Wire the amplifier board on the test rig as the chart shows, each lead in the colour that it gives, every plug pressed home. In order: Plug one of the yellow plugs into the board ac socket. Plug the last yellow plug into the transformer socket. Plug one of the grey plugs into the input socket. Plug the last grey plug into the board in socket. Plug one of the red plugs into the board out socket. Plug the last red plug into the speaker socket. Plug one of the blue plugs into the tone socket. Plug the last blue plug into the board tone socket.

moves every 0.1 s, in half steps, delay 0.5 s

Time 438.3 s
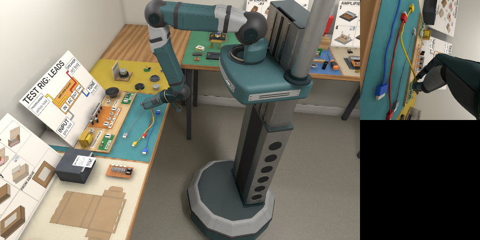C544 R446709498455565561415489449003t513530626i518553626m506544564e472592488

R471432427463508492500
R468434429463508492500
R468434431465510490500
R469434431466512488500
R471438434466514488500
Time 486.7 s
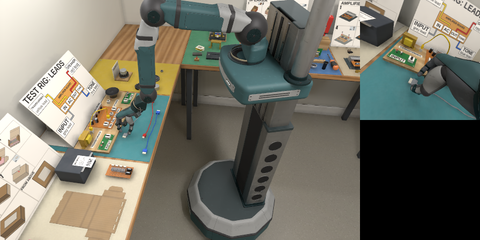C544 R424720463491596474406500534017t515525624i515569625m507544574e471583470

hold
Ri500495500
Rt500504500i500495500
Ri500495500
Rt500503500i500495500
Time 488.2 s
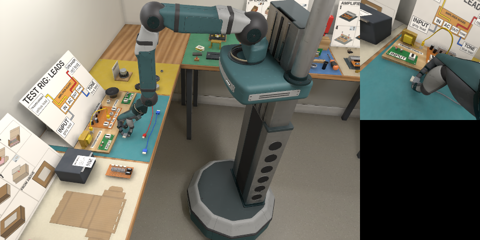C544 R424724463488595470408500539009t515529624i515562625m507544572e471587470

R504504501476522520500
R502506501475520522500
R500508500475518524500
R501508498475516524500
R501508498474514526500
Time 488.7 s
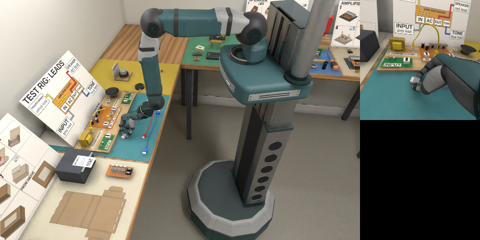C544 R424723462467583455420500560008t515529624i515562625m507544571e470593470

R500508500476512526500
R500508500478510527500
R500506500487506517500
R502502501494502507500
hold
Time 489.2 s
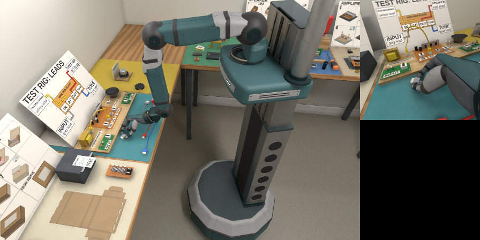C544 R423724461444562446431500572008t515530624i515562625m507544571e470604470

hold
hold
hold
R498502501
hold
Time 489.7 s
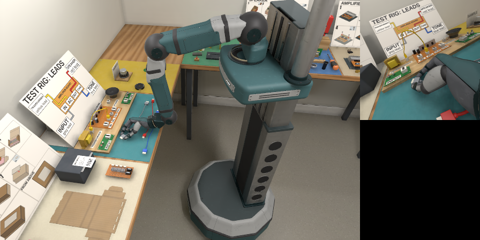C544 R423724461432545442435500576008t515530624i515562625m507544571e471615470

hold
Rt499504499i500497500
R499500502t500508498i501493499m500500498
R499496502t500511497i502490498m500500497
R500488500502500501500t500509497i502492497m500500497
R498474499507498498500t500510497i501491497m500500497
R495460496514494496500m500500497
R491456495521490493500m500500497
R488460492527486491500
R486464492530484490500t501510497i502490497m500500497
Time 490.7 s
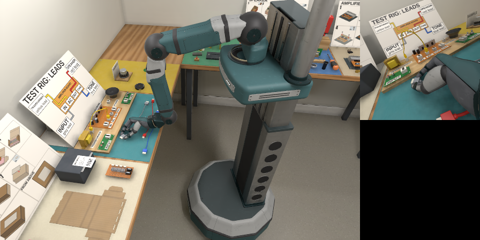C544 R423724461432545442435500576007t515531624i516561626m507544569e471615470

R486468492530484490500t501511497m500501498
R486472492530482490500
R484476491530482490500m500501499
R483478493530482490500
R481480495529482492500
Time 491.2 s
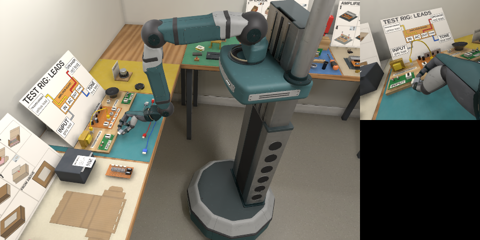C544 R421715460439559447429491570006t515531624i515561625m507544565e470602470

R478484496529482492500
R474490497528482489500
R474494497528480489500
R471496498527480491500
R469498500527480491500
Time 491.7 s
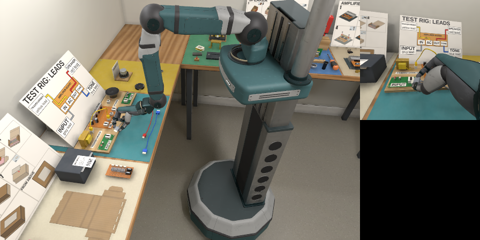C544 R418709459453578457418480554007t515531624i516561625m507545563e471588469

R470502502527480491500
R473512499523482492500
R476522497516486494500
R484522498
R492514498502498499500
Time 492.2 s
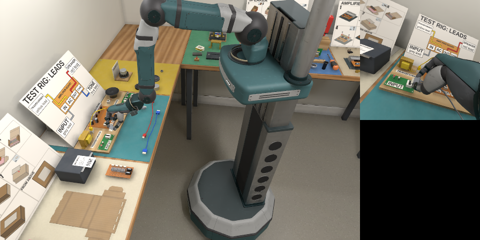C544 R411707459467590473408476533007t515531624i516561625m507545563e472581468

hold
Rt502511497
hold
hold
hold
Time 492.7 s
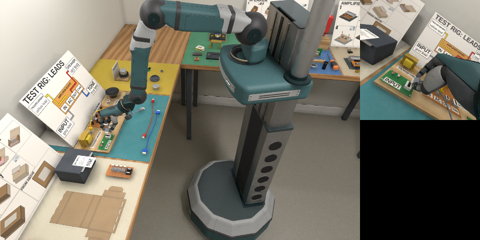C544 R406712459475595483404478518007t515531624i516561625m507545563e471583467

hold
hold
hold
hold
hold
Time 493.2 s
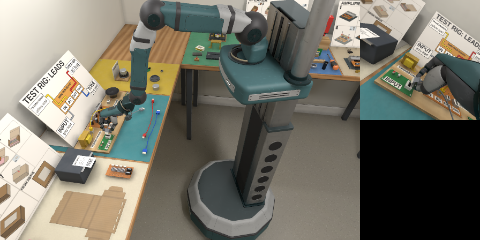C544 R405712459475595483404478517007t515531624i516561625m507545563e471584467

hold
hold
hold
hold
hold
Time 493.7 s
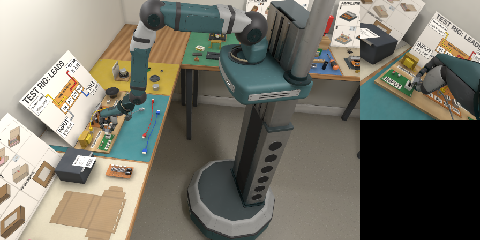C544 R406712459475595483404478518007t515531624i516561625m507545563e471584467

hold
hold
hold
hold
hold
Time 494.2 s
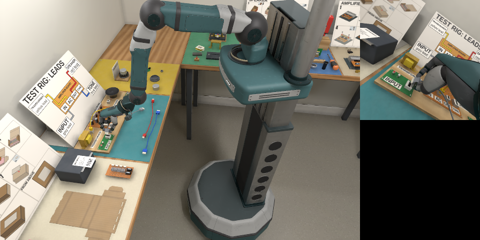C544 R406712459475595483404478518007t515531624i516561625m507545563e471584467

hold
hold
hold
hold
hold
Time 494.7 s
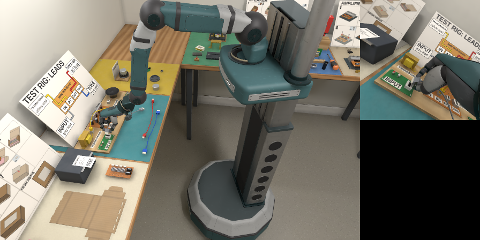C544 R406712459475595483404478518007t515531624i516561625m507545563e471584467

hold
R502510501493506510500
R506518502488510520500
R506520502492506514500
R504514501496502505500
R506508500
R510504501499500498500
R503502503500500484500
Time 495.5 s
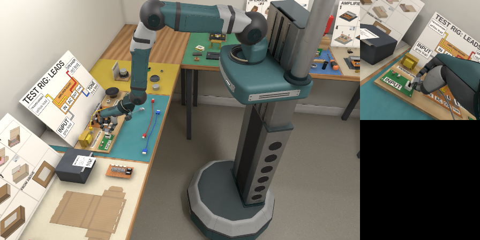C544 R405713459472594482405476519007t515531624i516561625m507545563e471586467

R495502503500502471500
R492502500499500475500
R493504496500500484500
R495504495501498490500
R495502495
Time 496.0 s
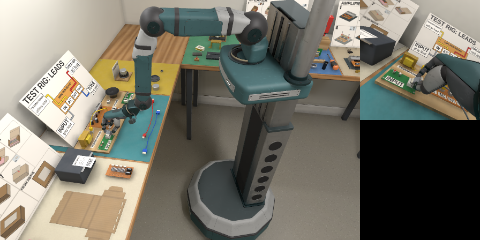C544 R407715459466592479407471523006t516532624i516562625m507545563e470590467

R496502493501498496500t501509498i501488497
R496502491
R496502491501498498500
R499500489501498496500
R497502489
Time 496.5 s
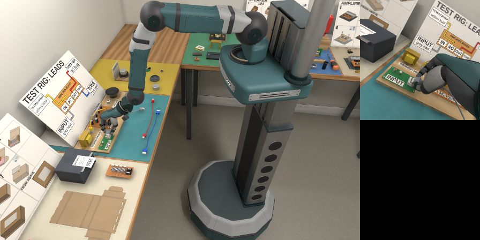C544 R406715459482596479404488524006t516532624i516562625m507545563e471585467

R497504489499500498500
hold
R501506498
Rt502510497i502488496
hold
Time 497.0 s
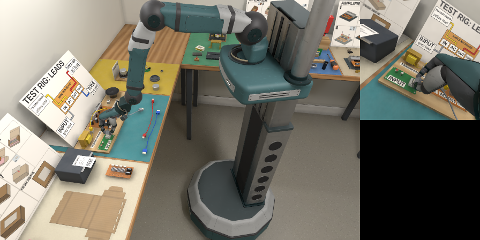C544 R406715457486597479403490522006t515532624i515562626m507545563e471585466

hold
hold
hold
hold
hold
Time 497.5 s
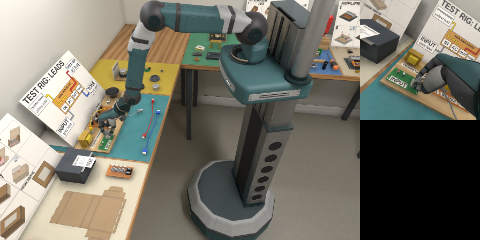C544 R405715456486597479403491522006t515532624i515561626m507545563e471585466

hold
hold
hold
hold
hold
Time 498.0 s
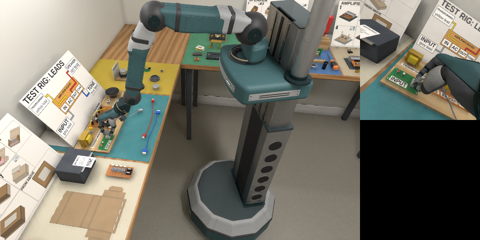C544 R405715456487597479403491522007t514531624i515561626m507545563e471585466

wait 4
R500504500i502489497
Rt501506499i501494498m500498503
Rt501500500i500502500m499498509
R499502502502498499500t500497500i499505500m499499507
R499496504507494490500t500497500m500500505
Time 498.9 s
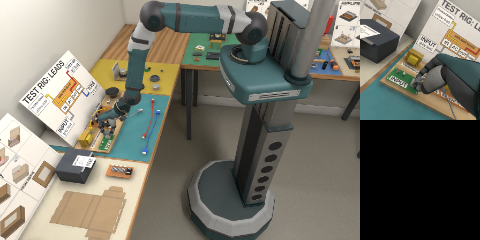C544 R405716456487597479403491522007t515531624i515561626m507545563e471585466

R496490505510492480500t500497500i499503499m500500504
R497490503506494485500m500500505
Rt500505500i500495500m500501505
Ri500497500m500501502
Rt500505500i500496500
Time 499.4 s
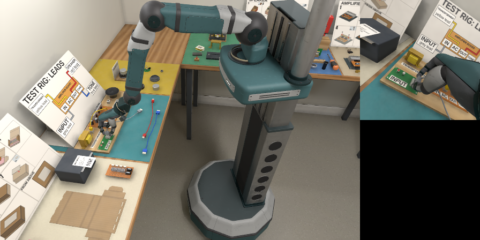C544 R406716457488597480403492521009t515530624i515565626m506543569e471585466

R500502500t500504500i500501500
R500506500501498498500t501507498i502491498m500500499
R499508498t502516495i503482495m500500497
R499512496t502523491i504475491
R501518496m500500497
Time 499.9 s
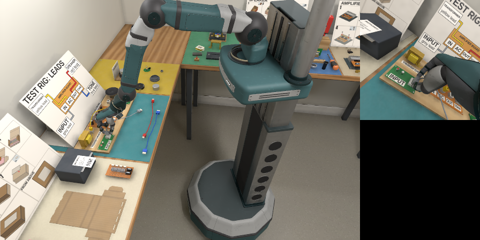C544 R405714457497599483402500518007t515531624i515564626m507544574e472582466

R501524496m500500497
R501528498500500500500m500500497
R501530498m500500497
R502526501
R502524501m500500497
